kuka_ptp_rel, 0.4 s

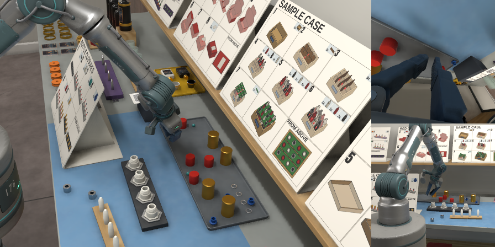R joints -7 44 97 47 39 -68, 635 190 76, 11 48 -87, -62 72 31, 13. Torso joints 167. Base. Camera 713 -993 881, -2 84 -54, 100 4 2

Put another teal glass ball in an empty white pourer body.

PTP_REL {A1 -7.59, A2 3.40, A3 -5.70, A4 4.25, A5 -8.59, A6 10.56}
